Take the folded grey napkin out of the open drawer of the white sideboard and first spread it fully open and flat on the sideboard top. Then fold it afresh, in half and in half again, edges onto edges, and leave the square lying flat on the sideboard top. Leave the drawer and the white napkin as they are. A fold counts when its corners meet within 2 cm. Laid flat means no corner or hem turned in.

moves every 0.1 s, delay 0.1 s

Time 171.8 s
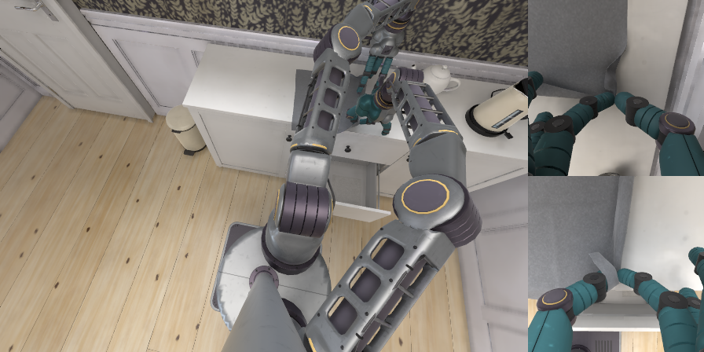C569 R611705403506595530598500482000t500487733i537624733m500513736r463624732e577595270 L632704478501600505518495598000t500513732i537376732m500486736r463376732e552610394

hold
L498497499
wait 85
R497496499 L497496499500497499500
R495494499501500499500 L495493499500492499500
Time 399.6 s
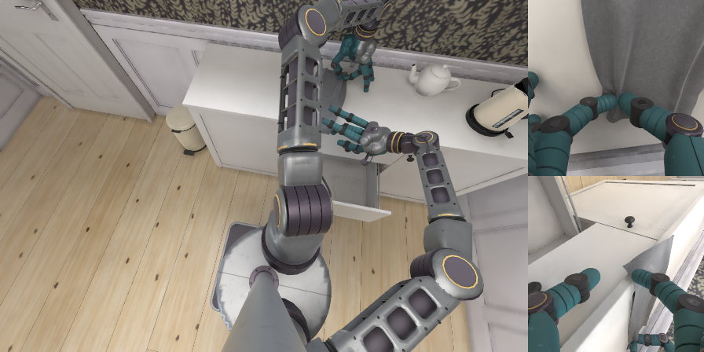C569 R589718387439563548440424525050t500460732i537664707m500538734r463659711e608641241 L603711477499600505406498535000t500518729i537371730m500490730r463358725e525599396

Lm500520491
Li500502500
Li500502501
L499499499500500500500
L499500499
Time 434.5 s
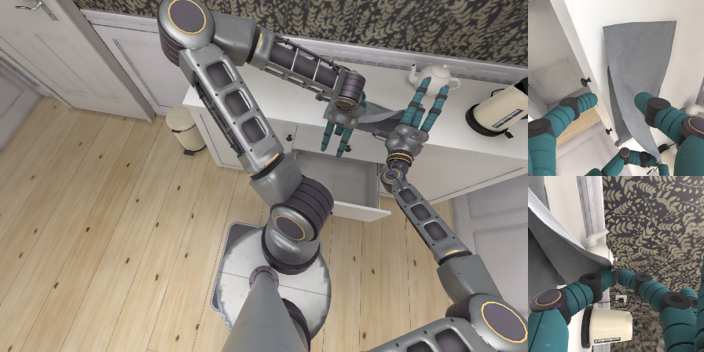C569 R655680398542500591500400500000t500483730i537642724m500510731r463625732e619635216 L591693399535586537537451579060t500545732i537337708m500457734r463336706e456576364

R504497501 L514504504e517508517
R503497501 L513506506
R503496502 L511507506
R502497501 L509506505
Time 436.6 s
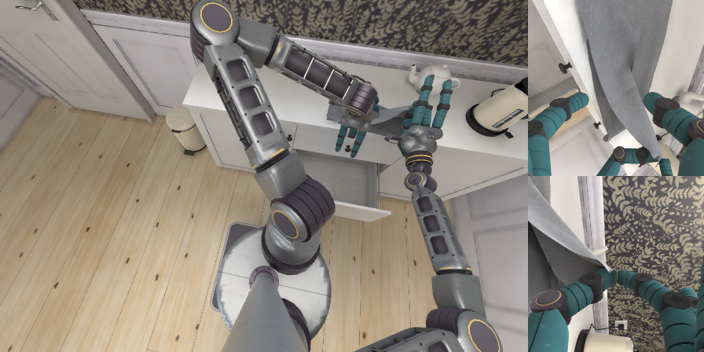C569 R658679400520501598500400501000t500483730i537642724m500510731r463624732e619655207 L608697400542581541533444576089t500560732i537337708m500443734r463336706e468586377

R502501498500497500500e482556501 L504497498501500498500
R495495497502496500500e482550503 L504497498501500498500
R495496497503495500500e488529504 L507498497502500498500
R496497498502495500500e494512505 L509498497502500498500
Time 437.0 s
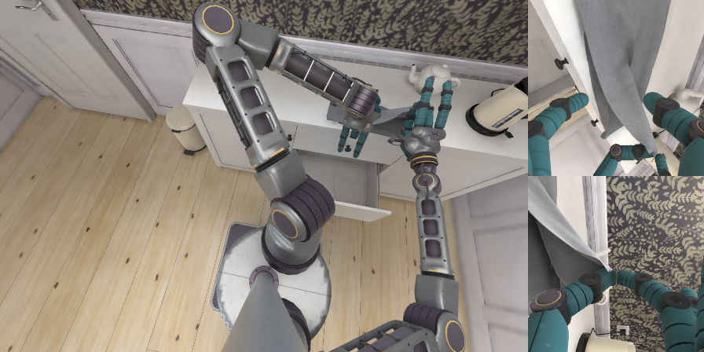C569 R658680399515503599500400503000t500483730i537642724m500510731r463624732e614672206 L610696400544579543531442575089t500560732i537337708m500443734r463336706e468588378

R498496499502494500500e498502507 L510498497502499498500
R499492500503493500500e499498508 L511497497502500497500
R500492499502493499500e499498510 L514498497502500496500
R500495499501494499500e498500511 L517499497502500496500
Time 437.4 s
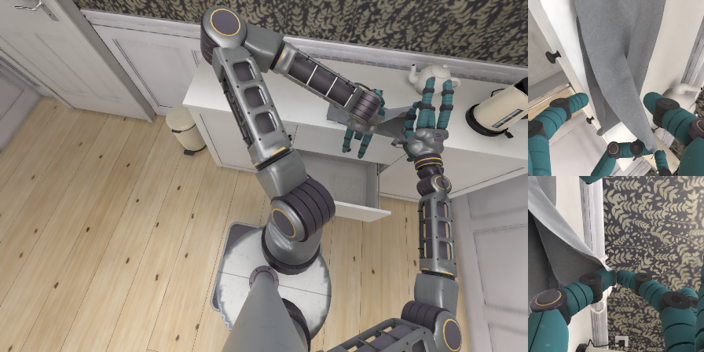C569 R658679399506500600500400500000t500483730i537642724m500510731r463624732e614674207 L615696399547576545528439574089t500560732i537337708m500442734r463336706e471592382

R500498499500495500500e497501509 L518500498502500497500
R500499499500497500500e497503509 L518500498502500498500
R499498499500498500500e497504507 L517501499502500498500
R499498499500499500500e497504506 L516501500
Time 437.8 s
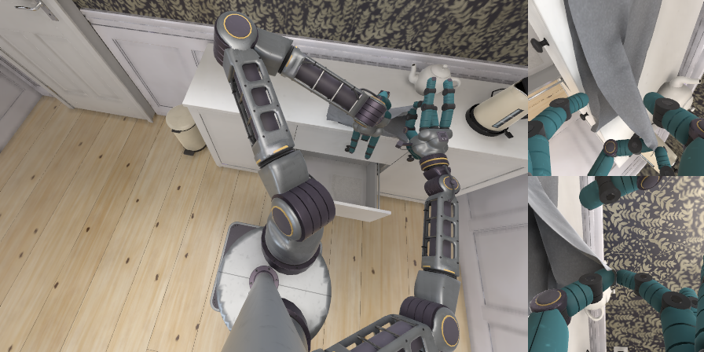C569 R658679399499500600500400500000t500483730i537642724m500510731r463624732e613674210 L623697399549573548526435572089t500560732i537337708m500442734r463336706e478598387

R498498499500499500500 L513501500501500498500
R499496499500499500500 L509499500
R499497499 L505499499
L502498499
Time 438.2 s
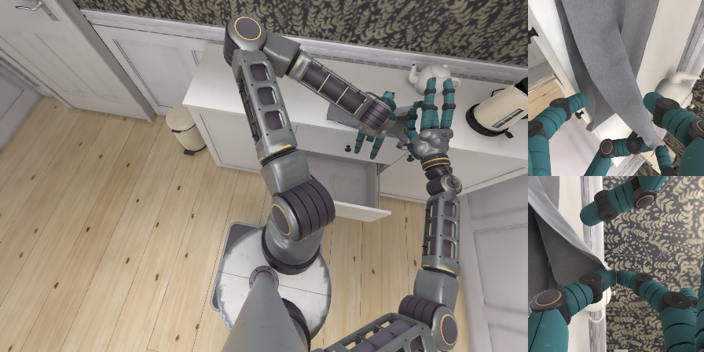C569 R658679399498500600500400500000t500483730i537642724m500510731r463624732e612674210 L629698399551571549524434571089t500560732i537337708m500442734r463336706e484602390

L500498499
hold
hold
L499498499
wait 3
L502497502
L505497505499499501500
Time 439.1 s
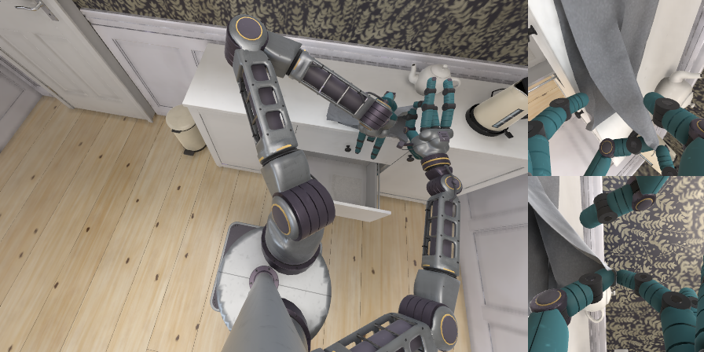C569 R658679399498500600500400500000t500483730i537642724m500510731r463624732e613674211 L630698399551571548524434571089t500560732i537337708m500442734r463336706e485602390

L508497508497498502500
L510497511497497503500
L509497513497496504500e523493504
L508498514496495504500e521495504
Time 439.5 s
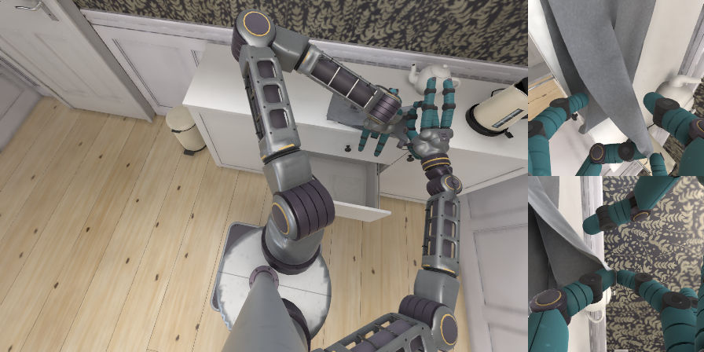C569 R658679399498500600500400500000t500483730i537642724m500510731r463624732e613674211 L634698404547575548524437574089t500560732i537337708m500442734r463336706e490599391

L506498515496495504500e520495503
L504498515497496504500e517497503
L502498516498497504500
L500497516499497503500
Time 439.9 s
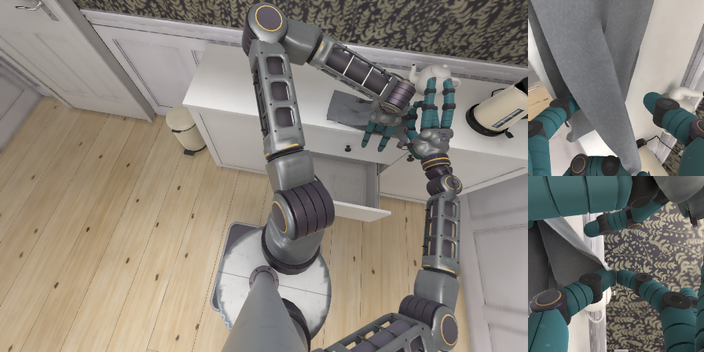C569 R658679399498500600500400500000t500483730i537642724m500510731r463624732e612674211 L636699410539580546523444579089t500560732i537337708m500442734r463336706e497596392

L496494514500498502500
L491492510501499502500
L486492507501499502500
L484493505e491498497
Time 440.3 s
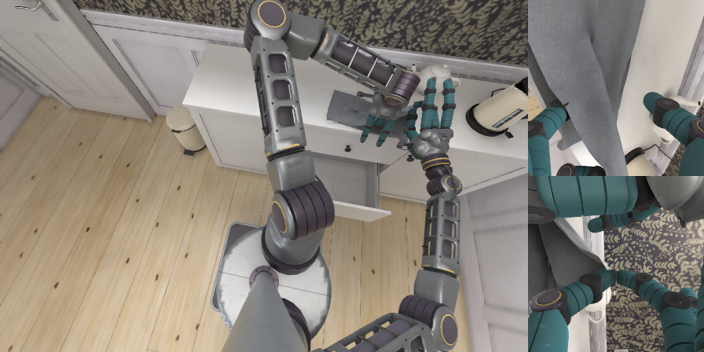C569 R658679399498500600500400500000t500483730i537642724m500510731r463624732e612674210 L634697416534582546524445580089t500560732i537337708m500442734r463336706e499593391

L483495504500499501500e491499497
L482497504500498502500e494497497
L483497504501499503500e496495497
L484497503501499503500e496496498
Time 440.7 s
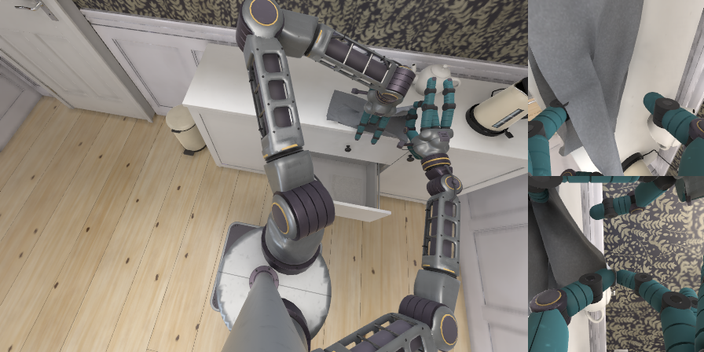C569 R658679399498500600500400500000t500483730i537642724m500510731r463624732e613674211 L627696418531583547524446581089t500560732i537337708m500442734r463336706e494590389

L485497502500499502500e497498498
L488498501500499502500
L491499501
L494498501500499501500
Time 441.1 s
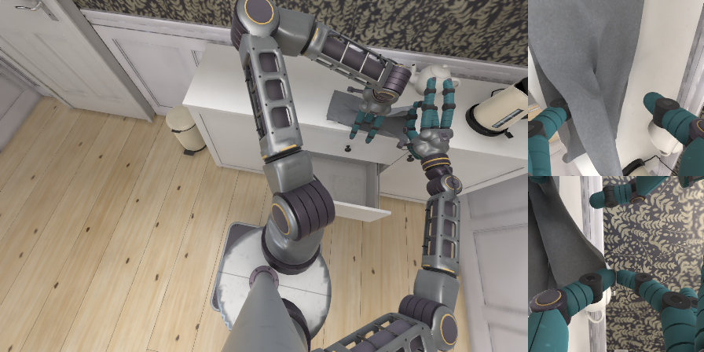C569 R658679399497500600500400500000t500483730i537642724m500510731r463624732e613674211 L622696419528583547525446580089t500560732i537337708m500442734r463336706e491588388

hold
hold
hold
hold
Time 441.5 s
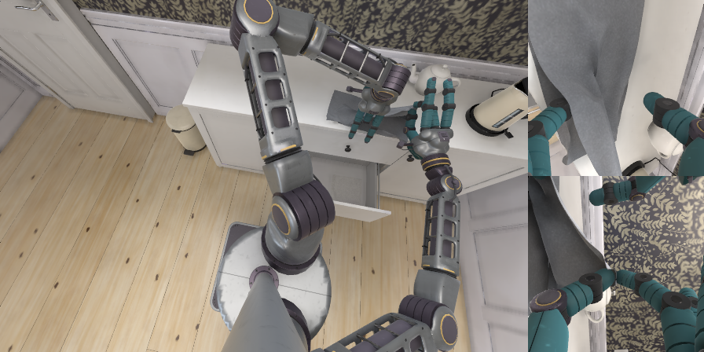C569 R658679399498500600500400500000t500483730i537642724m500510731r463624732e612674211 L621696420528584547524446581089t500560732i537337708m500442734r463336706e491587387

hold
L495499499t500495500m500505500
L491500498500500501500t500489500m500511500
L488500498t500488500m500512500
L487500499t500488500m500512500
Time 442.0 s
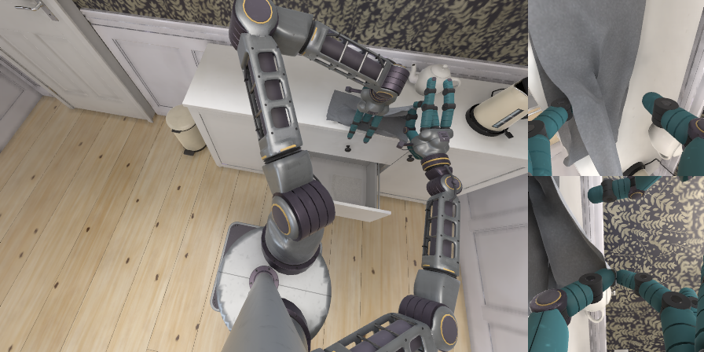C569 R658679399498500600500400500000t500483730i537642724m500510731r463624732e613674211 L619696419527584547525446581081t500556732i537337708m500447734r463336706e490587387

L485500500499499501500t500488500m500512500e491504499
L484501500t500488500m500512500
L483501500t500499500m500503500r500500501
L482501500t500492498i500502501m500512497r500505505
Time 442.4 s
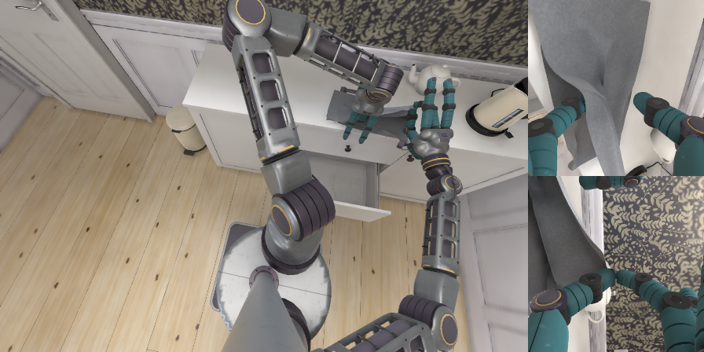C569 R658679399498500600500400500000t500483730i537642724m500510731r463624732e613674211 L613697419526585547525447581051t500542732i537337708m500462735r463336706e485587385

L482500499500499501500t500496500i500499498m500503500r500500501
L483501499
L483501500t500500501m500500501e490501496
L482501501499500501500t500493498i500497497m500513496r500503503e489503496
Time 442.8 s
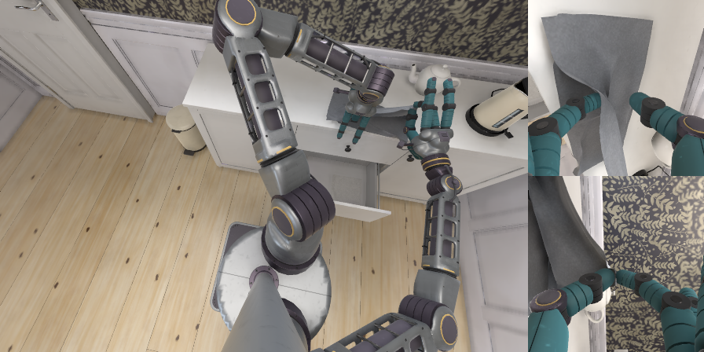C569 R658679399497500600500400500000t500483730i537642724m500510731r463624732e613674211 L606698420525585547525448582040t500536731i537343713m500468734r463336707e480585383

L482501500t500499500i500493493m500500501r500499499e490502496
L484501499500499501500i500492493m500497501e492501497
L485501499500499501500m500493502e494500497
L487500499i500496496e495500497
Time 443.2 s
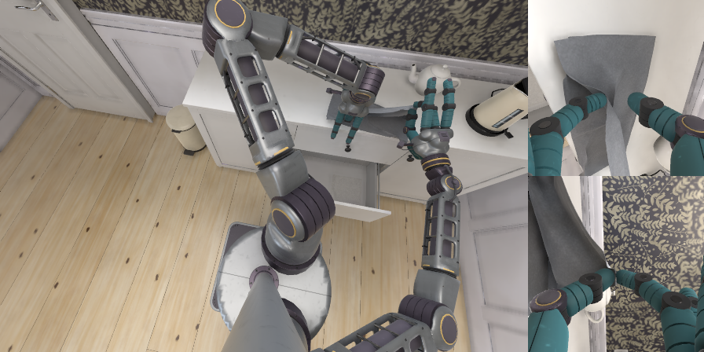C569 R658679399497500600500400500000t500483730i537642724m500510731r463624732e613674211 L599700420524585547525448582035t500534731i537343713m500470734r463337708e474585380

L488500499500499501500i500494494e496501499
L490500499e498502500
L494499499500500501500i500494494e500502501
Li500494494
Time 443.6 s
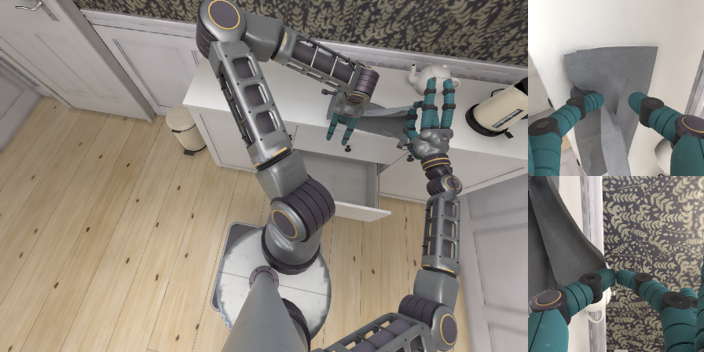C569 R658679399498500600500400500000t500483730i537642724m500510731r463624732e613674211 L595701420522586547525449582039t500535731i537342712m500468734r463336707e471585378

Li500494494
Li500493494
hold
hold
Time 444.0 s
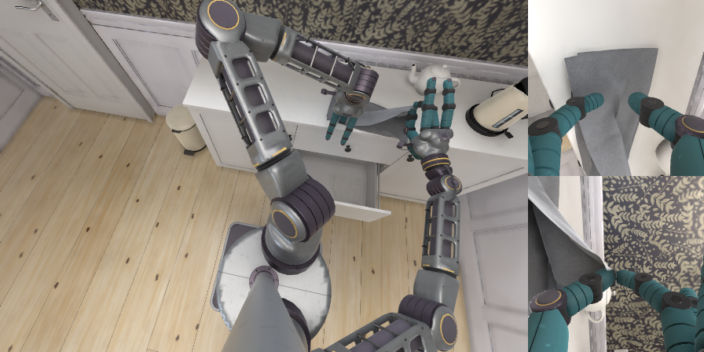C569 R658679399498500600500400500000t500483730i537642724m500510731r463624732e613674211 L594701420522586547525449582039t500535731i537341712m500468734r463336707e471585378

hold
hold
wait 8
L500495495500500499500t500504500m500496500
L501492489500501498500t500509500m500491500
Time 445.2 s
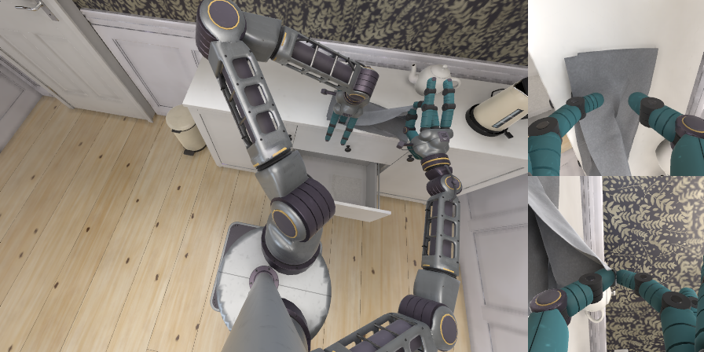C569 R658679399498500600500400500000t500483730i537642724m500510731r463624732e613674211 L594701420522586547525449582039t500535731i537336707m500468734r463336707e471585378

L503488482501502497500t500514500m500486500
L505486479502502496500t500517500m500483500
L510488478502502495500t500518500m500483500e498505501
L515492479502503495500m500488500e501510505
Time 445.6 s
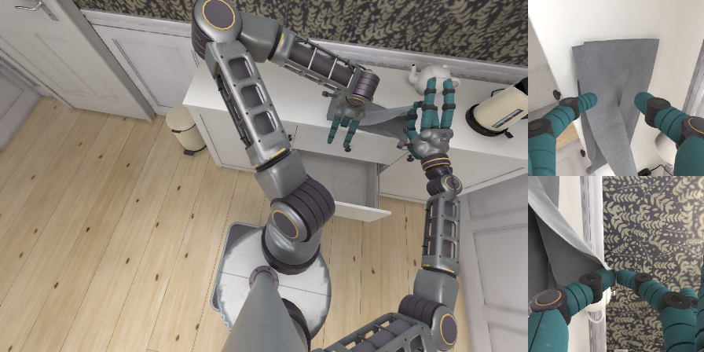C569 R658679399497500600500400500000t500483730i537642724m500510731r463624732e613674211 L596697413526584547525447581065t500548732i537336707m500454735r463336707e469584376

L519495481501503495500e506511508
L520497483501503495500e509512510
L521498485501503496500e511512512
L522498487501504496500e513513512
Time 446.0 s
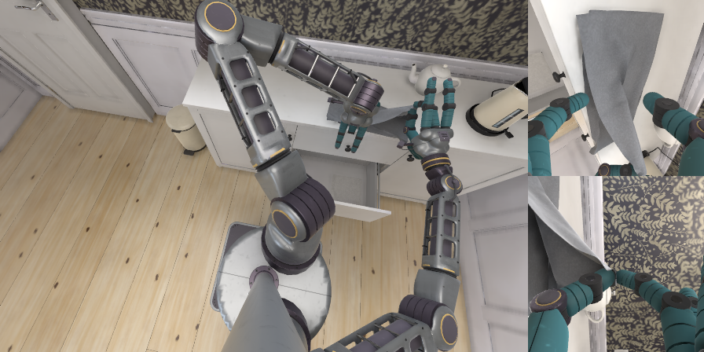C569 R658679399498500600500400500000t500483730i537642724m500510731r463624732e613674211 L604694405534581548523443579089t500560731i537336707m500443735r463336707e470587379

L524499490501504496500e514512512
L525499492501504496500e516514513
L525501494500503496500e516516513
L525501496500503496500e517516512
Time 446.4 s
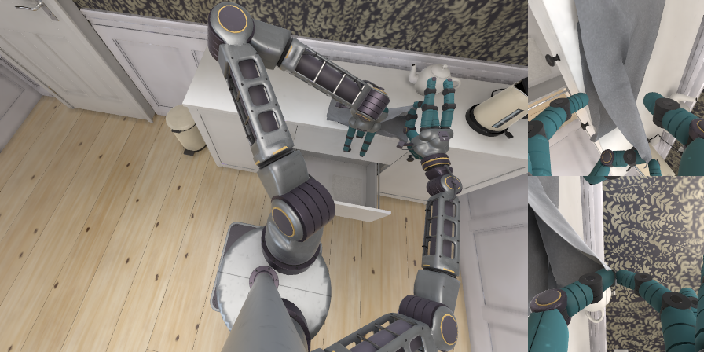C569 R658679399498500600500400500000t500483730i537642724m500510731r463624732e613674211 L615695401541578548524440576089t500560731i537336707m500443735r463336707e477592384

L525503497501503497500e519515512
L525502499e522514513
L521502501
L516501501500501498500
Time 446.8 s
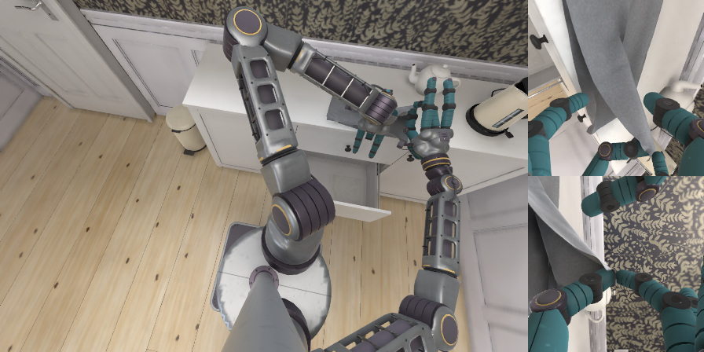C569 R658679399498500600500400500000t500483730i537642724m500510731r463624732e613674211 L627697400545576547525438575089t500560731i537336707m500443735r463336707e486597389

L510500501
L505499500
L502498499
hold
